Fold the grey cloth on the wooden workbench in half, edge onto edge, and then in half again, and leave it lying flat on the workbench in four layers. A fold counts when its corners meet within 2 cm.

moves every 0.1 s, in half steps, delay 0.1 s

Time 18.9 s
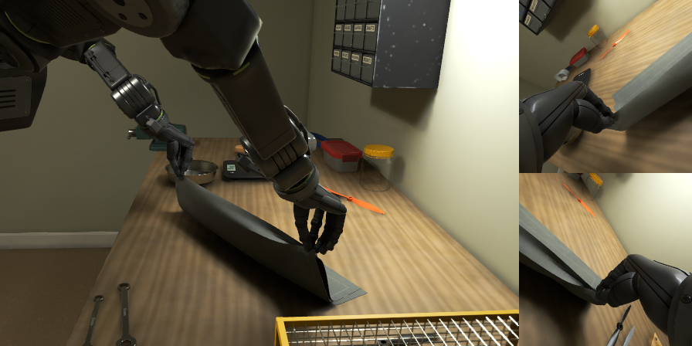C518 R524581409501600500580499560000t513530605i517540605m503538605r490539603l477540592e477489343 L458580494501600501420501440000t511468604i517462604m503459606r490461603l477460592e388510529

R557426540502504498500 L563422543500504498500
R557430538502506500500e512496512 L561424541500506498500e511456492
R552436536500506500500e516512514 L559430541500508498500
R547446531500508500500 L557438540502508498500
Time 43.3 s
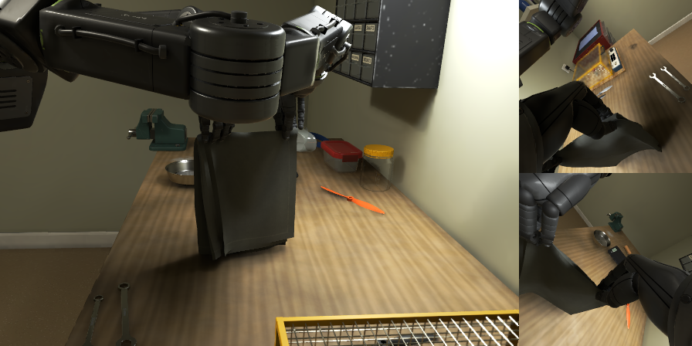C518 R512548451499600501462498592000t512529605i517541605m503542605r489538602l476540592e493512364 L479548437500600499462501592000t512476604i517463603m503463605r489461602l477460592e412506504

hold
hold
hold
hold
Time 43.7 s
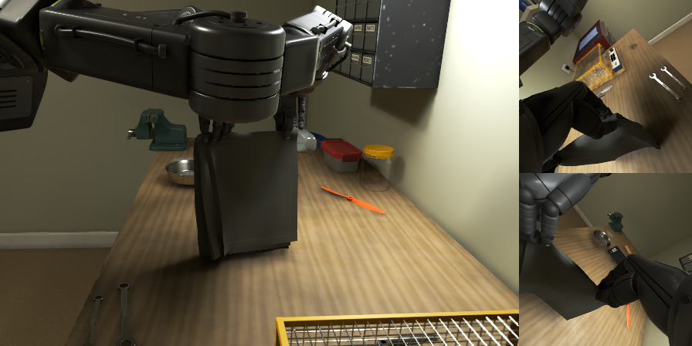C518 R512548451499600501462498592000t512529605i517541605m503542605r489538602l476540592e493512364 L479547437500600499462501592000t512476604i517463603m503463605r489461602l477460592e412506504

hold
hold
hold
hold
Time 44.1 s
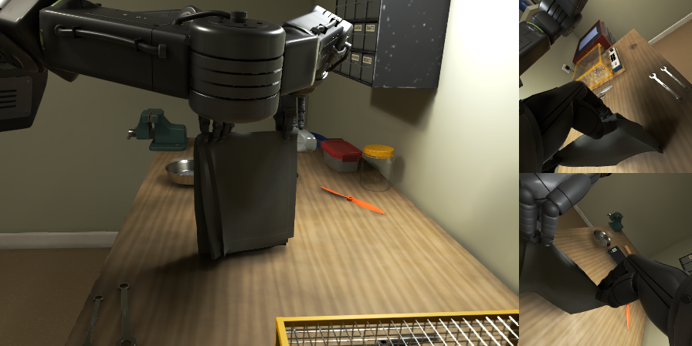C518 R512548451499600501462498592000t512529605i517541605m503542605r489538602l476540592e493512364 L479548437500600499462501592000t512476604i517463603m503463605r489461602l477460592e412506504

hold
hold
hold
hold
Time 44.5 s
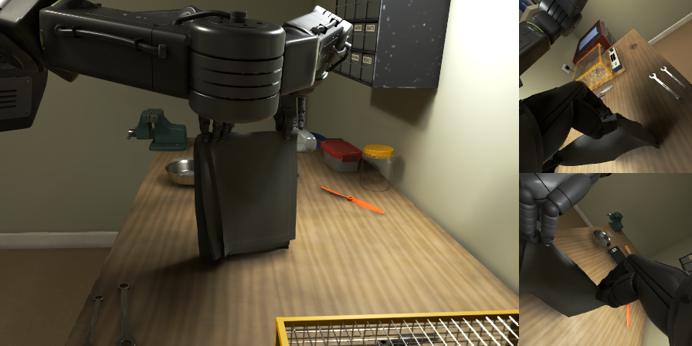C518 R512548451499600501462498592000t512529605i517541605m503542605r489538602l476540592e493512364 L479548437500600499462501592000t512476604i517463603m503463605r489461602l477460592e412506504

hold
hold
hold
hold
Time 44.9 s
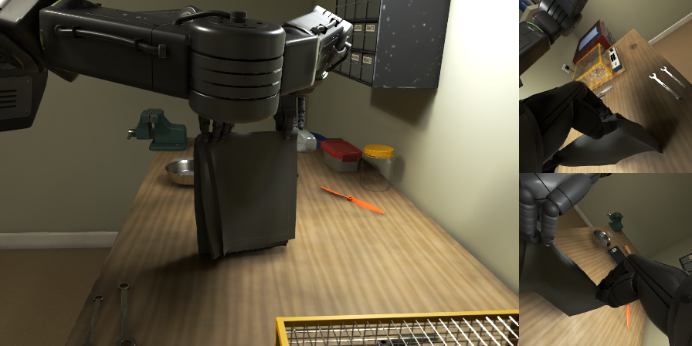C518 R512548451499600501462498592000t512529605i517541605m503542605r489538602l476540592e493512364 L479548437500600499462501592000t512476604i517463603m503463605r489461602l477460592e412506504

hold
hold
hold
hold
